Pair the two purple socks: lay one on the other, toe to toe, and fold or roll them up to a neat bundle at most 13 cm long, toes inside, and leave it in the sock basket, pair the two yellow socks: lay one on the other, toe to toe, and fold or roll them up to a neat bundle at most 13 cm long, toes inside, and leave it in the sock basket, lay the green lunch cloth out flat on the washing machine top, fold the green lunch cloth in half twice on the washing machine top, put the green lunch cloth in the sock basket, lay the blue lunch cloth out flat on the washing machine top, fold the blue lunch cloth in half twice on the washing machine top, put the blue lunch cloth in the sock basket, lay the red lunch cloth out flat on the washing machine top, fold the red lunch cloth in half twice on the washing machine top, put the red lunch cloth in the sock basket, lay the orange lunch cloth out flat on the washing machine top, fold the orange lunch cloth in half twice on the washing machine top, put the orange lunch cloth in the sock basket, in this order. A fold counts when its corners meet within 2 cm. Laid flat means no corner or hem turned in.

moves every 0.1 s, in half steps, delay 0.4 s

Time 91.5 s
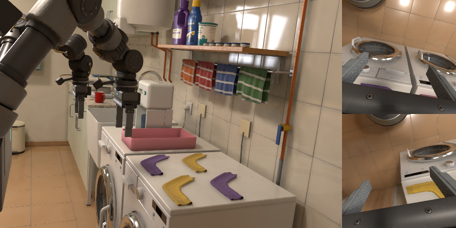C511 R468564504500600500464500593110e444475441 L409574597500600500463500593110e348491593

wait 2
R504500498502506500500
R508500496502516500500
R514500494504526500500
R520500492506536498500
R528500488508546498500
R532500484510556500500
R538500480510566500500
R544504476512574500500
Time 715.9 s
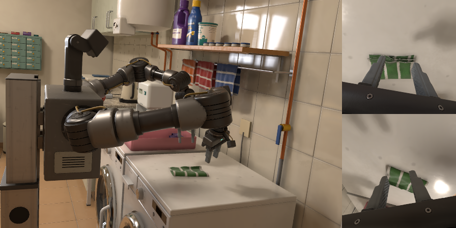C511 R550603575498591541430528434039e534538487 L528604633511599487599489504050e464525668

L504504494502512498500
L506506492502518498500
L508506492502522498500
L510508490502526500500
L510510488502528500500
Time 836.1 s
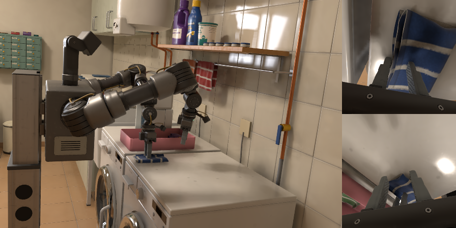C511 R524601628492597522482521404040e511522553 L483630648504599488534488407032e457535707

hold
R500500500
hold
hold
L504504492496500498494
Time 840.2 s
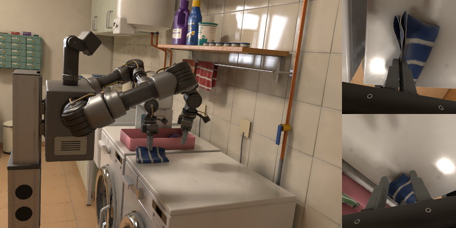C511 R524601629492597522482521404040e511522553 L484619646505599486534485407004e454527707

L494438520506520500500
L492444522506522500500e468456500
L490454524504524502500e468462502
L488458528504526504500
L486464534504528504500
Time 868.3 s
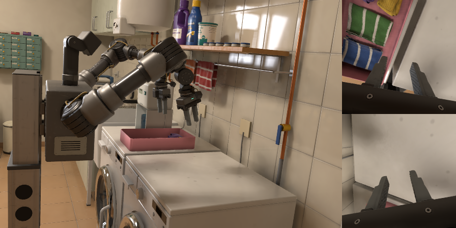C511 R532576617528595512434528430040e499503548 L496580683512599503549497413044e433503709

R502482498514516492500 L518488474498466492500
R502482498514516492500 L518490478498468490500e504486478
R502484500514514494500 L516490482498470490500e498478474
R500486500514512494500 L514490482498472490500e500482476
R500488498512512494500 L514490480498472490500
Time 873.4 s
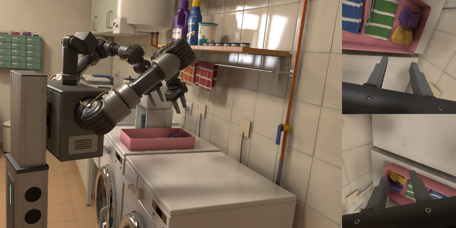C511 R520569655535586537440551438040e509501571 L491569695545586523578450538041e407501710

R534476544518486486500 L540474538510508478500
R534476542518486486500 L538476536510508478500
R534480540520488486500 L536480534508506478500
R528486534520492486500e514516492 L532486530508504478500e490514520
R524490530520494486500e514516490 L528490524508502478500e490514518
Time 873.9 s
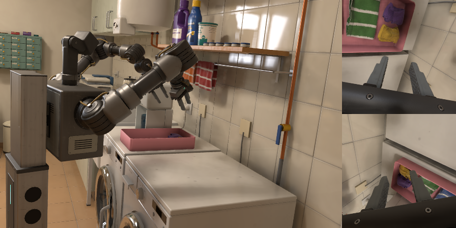C511 R527564664539578549452562439040e512504570 L498564703557579524572438530041e404504714

R520492524520494486500 L522492520510500478500e492514516
R518494522520494486500 L520494518510498476500e496518518
R518494520522496488500 L520496516510498476500e496518518
R518496520522496488500 L520496516510498476500
R516494520524496486500 L518494518510498476500
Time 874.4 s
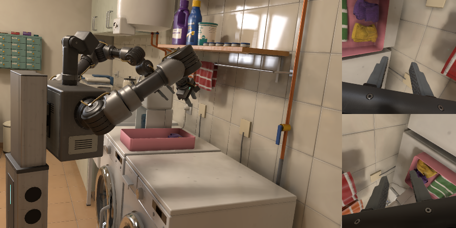C511 R535560673542564564465577446040e516509568 L507560711572564527560424523041e402508719

R514494520524496486500 L518492516510496474500
R514492518524496486500 L516492516510496474500
R514494518524496486500 L516492514510496474500
R514494516526496486500 L516494514510496474500
R514494516526498486500 L518494514512496474500
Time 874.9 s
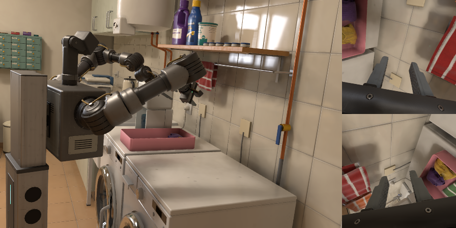C511 R539558678546546576477589461040e521516565 L512558716582546533543411516041e402513723

R514492518526498486500e518540496 L518494514512496474500e508528512
R514494518526500484500 L516494514512496472500e508528512
R516494518526500484500 L514494516512496472500
R516496518528502484500 L516496516514494472500
R518498520530504484500 L516498514516492472500
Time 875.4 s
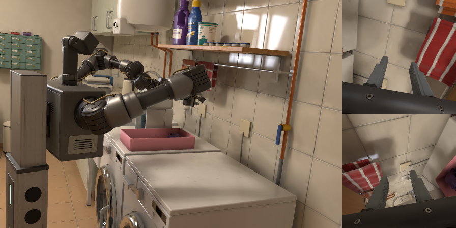C511 R543557683548523585489597480040e527526563 L516557719589523540521403509041e404520727

R516500518530504484500 L516502512518492472500
R516500516530504484500 L514502514518492472500
R516500516530506484500 L514500514518492472500e566490449
R516502516528506484500 L514498512516492472500e572518455
R512502518526506484500 L514502514514492474500e566564479
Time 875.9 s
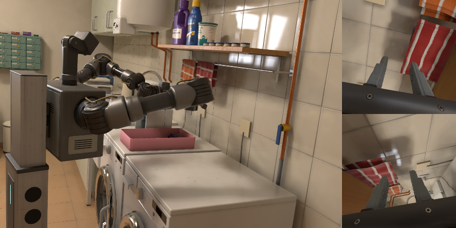C511 R547556688551496586502600504040e531539567 L520556723589496545497400498041e408526727

R510502518522508484500e490564554 L514502518512492476500e558592494
R506502518518508486500e488562550 L514500520512492478500e550588492
R506500516514510486500 L516496516510492480500e544572486
R502496516510510486500 L518494512506492482500e534562488
R500496516506512486500e484536540 L520494516502490484500e526562490
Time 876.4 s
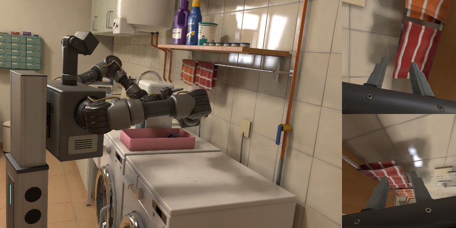C511 R551556691553472580514596524040e530549577 L524556726583473549477404484041e421529720

R500498520504514486500e484540536 L522496522500490484500e524564492
R500502522502516486500e480536540 L524498526496490484500e520566490
R500502524500518488500 L526498528494490484500e518566488
R500500522498520488500 L526496528492488486500e520564486
R498498520498520488500 L524496528490490486500e520552480
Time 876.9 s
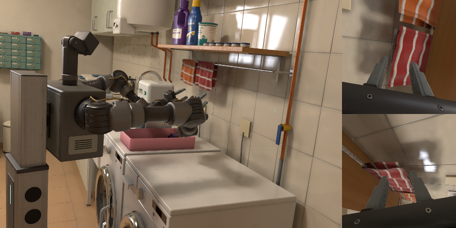C511 R552556695556457571530590532040e526563590 L528556731572456554463410476041e431551718

R498498518498518488500 L524498526490490486500e524538472
R498500518498516490500 L522498522490492488500e522528474
R500502516498516492500 L518500518490494490500
R498498512498512494500 L514498512492496492500
R498498506498508496500 L508498510
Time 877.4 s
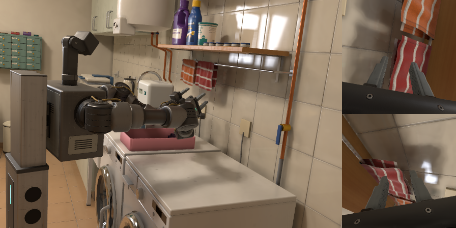C511 R553556701561451562544586525040e519567601 L535555739560452563454414478041e436565714

R498498502 L504498504498498498500
hold
hold
hold
hold
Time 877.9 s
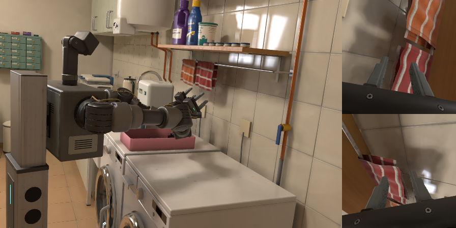C511 R552556704564448556551584518040e515569606 L539555743554451569449416481041e439570710

hold
hold
L500498500
hold
L498498500
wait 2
R504500508502502500500 L502498504500500498500
R508500514502502498500 L502496512502500496500
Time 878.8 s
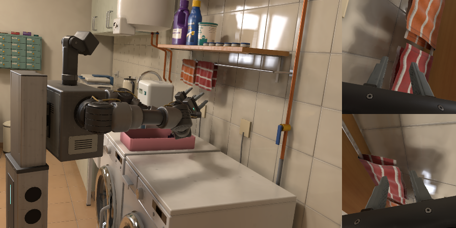C511 R552556704564448556551584518040e515569606 L539555743554452569449416481041e439570710

R512500524504502496500 L504496520502500494500
R518500528504504494500 L506494526502500492500
R518500530 L510492528502500492500
R520498526502502498500 L510490526502500494500
R518490522502502498500 L510486524
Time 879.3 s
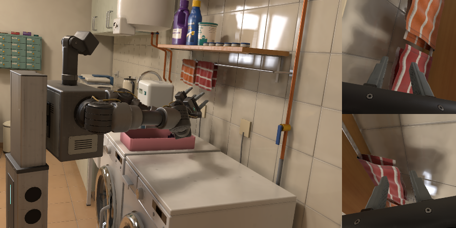C511 R554556707564446555553583519040e513572609 L539554745552450569447418480041e440571709

R516484518 L512480520
R514476512 L512474518
R512472508 L510472512
R508474504 L506474508
R502478502 L504478502
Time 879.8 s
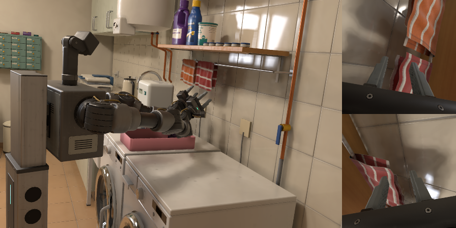C511 R559554713564443552556581520040e505577616 L542551752550447568443420479041e442574705

R500478502 L500478502
R500478500 L500478502
R502480500 L500480502
R502484500 L500484500
R500488500 L500488500
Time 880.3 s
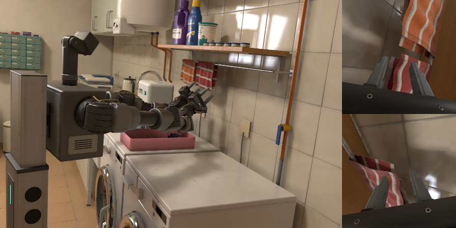C511 R560548715564443552555581520040e505573617 L544545753550447568443420480041e443571704

R500490500 L500492500
hold
hold
hold
R498500500
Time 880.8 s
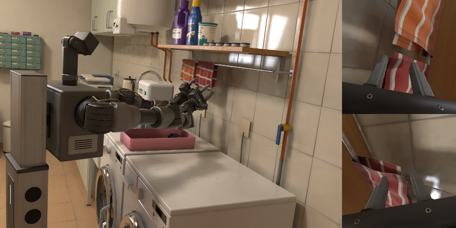C511 R561545715564443552555581520040e506571616 L544541754550447568443420480041e443569705

hold
R498500500500500500492 L500498500500500500491
hold
hold
hold
R500500500500500500492 L498500500500500500490
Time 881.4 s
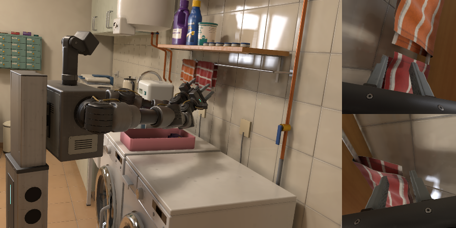C511 R561544715564443552555581520040e506571616 L544541754550447568443420480041e443569704

L498500500500500500490
hold
hold
R500498498500500500492 L500500498500500500490
L500500498500500500490
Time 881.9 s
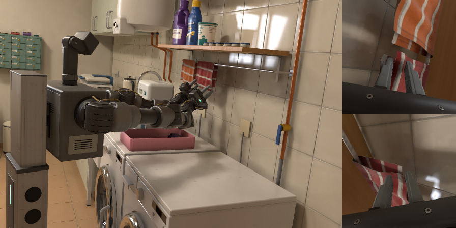C511 R561545715564443552555581520024e506571616 L544541754550447568443420480022e443568705

hold
R500500500
R500500500500500500493 L500498500500500500494
hold
hold
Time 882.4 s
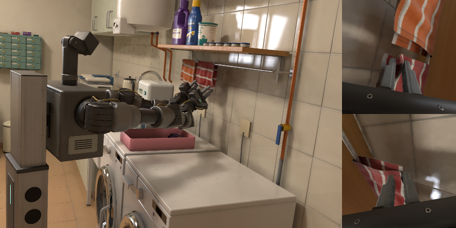C511 R561544715564443552555581520016e506571616 L544541753550447568443420480014e443568705

L500500500
hold
hold
hold
hold
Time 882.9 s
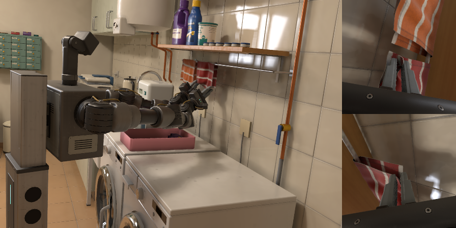C511 R561544715564444552555581520008e506571616 L544541754550447568443420480011e443568705

hold
hold
hold
hold
hold
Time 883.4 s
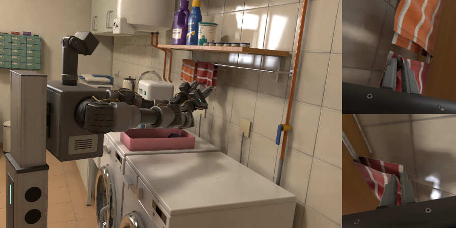C511 R561544715564444552555581520008e506571616 L544541754550447568443420480011e443568705

hold
hold
hold
hold
hold
hold
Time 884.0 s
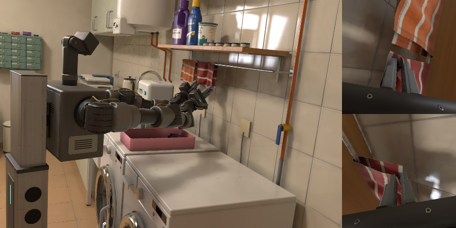C511 R561544715564444552555581520008e506571616 L544541754550447568443420480011e443568705

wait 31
R500500500500500500495 L500500500500500500495
hold
L500500500500500500495
L498500500500500500495
hold
hold
L500498498
hold
hold
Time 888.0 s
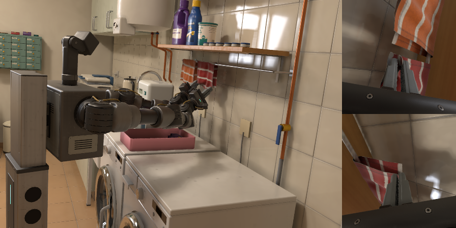C511 R561545715564444552555581520002e506571616 L544541754550447568444420480009e443568705

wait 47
R496498494500498500500 L496498496
R492496490498498500500 L494498490500500502500
R488492482496498502500 L488496482
R486492476496498502500e534466466 L486494474500500504500
R482490470496496502500 L482490470498500504500
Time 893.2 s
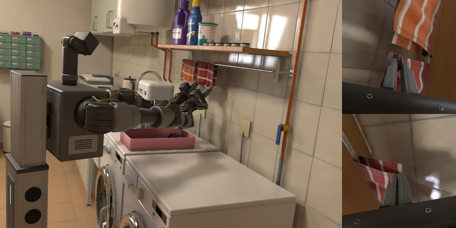C511 R561545715564444552555581520002e507571616 L544541753550447568444420480009e443568705

R482488468496494502500 L480490468498500506500e478466526
R482488470496494504500 L478492470498500506500e480464526
R484488474496494504500 L478492470498500506500
R486488478496494504500 L480492472500502508500
R490490480498494506500 L480492476500504508500
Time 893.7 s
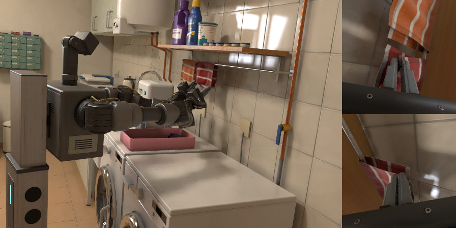C511 R558543710563446555554582519002e513565609 L541540749552449569446418480009e440565710

R492490482498492508500 L480492476504508510500
R492488482498490508500 L480492476506510512500
R494488482496490510500 L480490476508514516500
R492488484496490510500 L482490474508516518500
R492488486496490512500 L480492474508516518500
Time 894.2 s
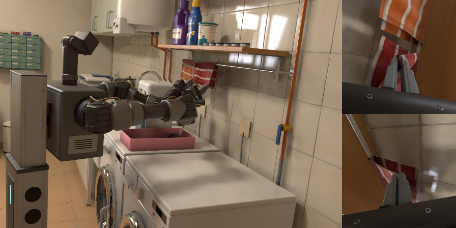C511 R554540704563450560549585519002e520558600 L535538741556453568451415482009e434556716

R492488486496488514500 L480492476508518518500
R492488484494490514500 L480492476508516518500
R492488484494490514500 L482492476506514518500
R490490484494490514500 L482492476504512518500
R492490482494490516500 L482494478500510520500e454482522
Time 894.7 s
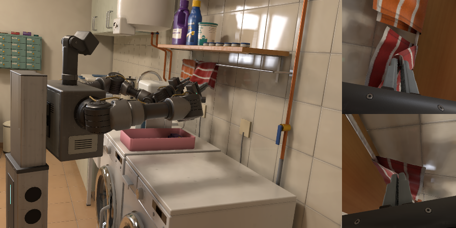C511 R552538699561459567538590520002e526553588 L530536734571459557462409482009e421548726

R490492482494492516500 L484494478496506518500e462488520
R488492482492494516500 L484494480492504518500
R486494484490494518500 L484496480490504518500
R488494484488492518500e508496472 L484494482488502518500
R486494484486492520500e506496476 L486494482486502520500
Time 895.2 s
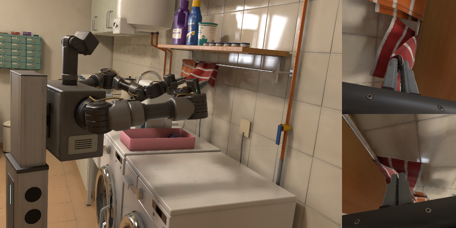C511 R550535695560470574525595518002e530552578 L525535729582469548475405482009e410544733

R486494480484494520500 L486496482484502522500
R486496480482494520500 L486496482484502522500e532536490
R486500482482494520500 L486498486484500520500
R492500488486496514500 L492498492490500514500
L496502498
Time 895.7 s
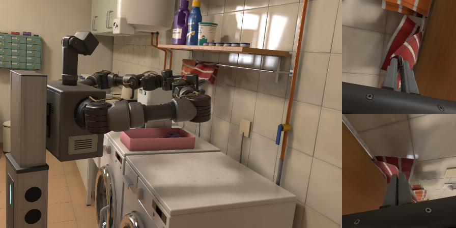C511 R546533691559487580508599510002e532551572 L522533724587487548490401492009e408552736

hold
R500502502
hold
L500498498
hold
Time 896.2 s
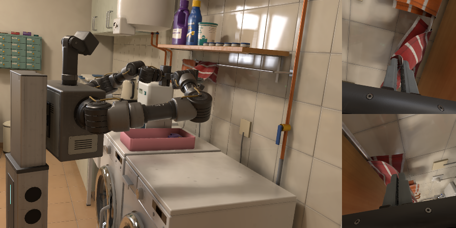C511 R544533688557501582497600500002e532550572 L519533721588502548502400501009e413555733

L500498498
hold
hold
hold
R492498492494498508500 L496498490492500508500
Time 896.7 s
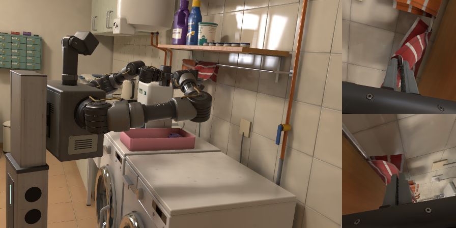C511 R544533688557502582497600500002e532550572 L519533721588502548502400501009e413554733

R486498486486496516500 L490498484486500518500
R484494480482498520500 L486496480484500522500e542454464
R486496478482498520500 L484496478484500522500e516416472
R484496480482500520500 L484496480486498522500e490382476
R484496480482500520500 L484496482486498524500e476372474
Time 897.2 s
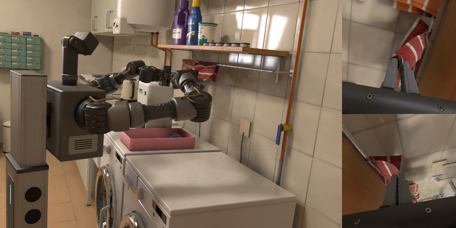C511 R543533687556505583494600498002e531548573 L519533720588506547505400504009e418554730

R484496480482502520500e480446510 L484498482484496524500e474382468
R486498480482504522500e478436502 L482498482484496524500e478398462
R484498480482504522500e476430498 L484498480486494524500e484408458
R484498480482504520500e474434496 L484496482486494524500e488420454
R484498480482504520500e472438496 L484496480486494524500e492428450
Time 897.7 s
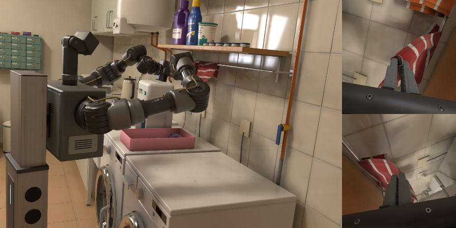C511 R540532683552525581479596484002e528539575 L516532715585526546521403515009e417534725

R486498480482504520500e472442496 L482498480488494524500e494436450
R484496480482504520500e472444496 L482498480488492524500e496440448
R482496478484504518500e472448496 L482498480488492522500e498448448
R482498478484502516500e472452494 L482496480490492520500e498454448
R482498478484502516500e472454494 L480496478492494520500e498458448
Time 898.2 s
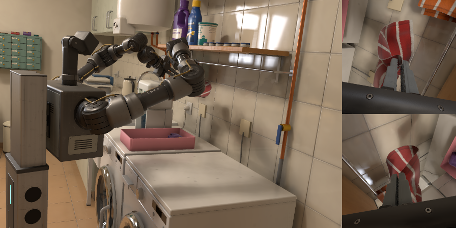C511 R536532677548548574459586470002e521521575 L511531710574550545541414530008e413508712

R478498478486502514500e472458494 L478498476494494520500e498460446
R476496476486504514500e470458492 L476498476494494520500e500462442
R472496472486504514500e470460492 L472496474494492522500e500462438
R470496470486502514500e470460492 L470496470496492522500e499462434
R468498468484502514500e470462490 L468498468496492522500e499466432
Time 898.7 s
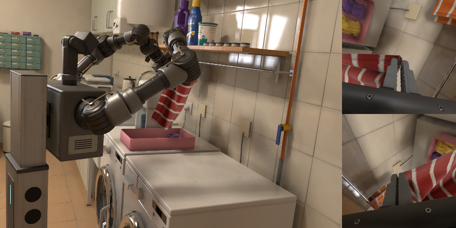C511 R531531672541564565446574460002e514509573 L506531705560567544554425540008e412496699

R468498468486502514500e468464490 L466498468498492522500e499470432
R468496470486502512500e468466490 L466496472498492520500e499474434
R470496472488502512500e470468490 L468496474498492518500e499478436
R472498474488502510500e474474492 L474498476498494516500e502484444
R476498478490502508500e478478494 L478498478498496514500e504490450
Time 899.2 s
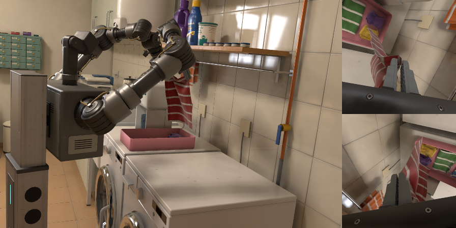C511 R524531665534576555437562453002e507499571 L499530698543578545564438546008e412487682

R484500486492502506500e482484496 L484498484500496510500e502492464
R490500492e488488496 L488500490500498506500e500494474
R496500496498500502500e494494496 L494500498500498504500
L498500500
hold
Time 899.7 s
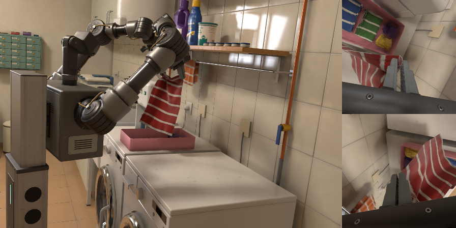C511 R517530658528584547431552449002e500493569 L492530692529584545569448551008e412484669

R500500500
hold
hold
hold
L498500502
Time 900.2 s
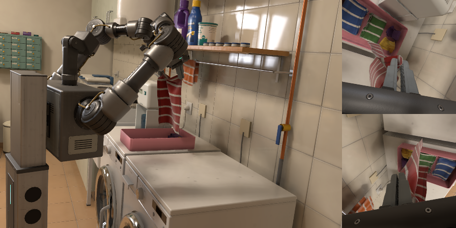C511 R516530657527585546430550449002e500492568 L491530691527585546570450552008e412483667

L498502502
hold
L500500500
hold
hold
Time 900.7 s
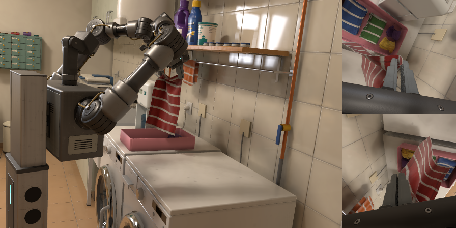C511 R516530657527585546430550449002e500492568 L491530691527585546570450551008e412483668

hold
hold
hold
hold
hold
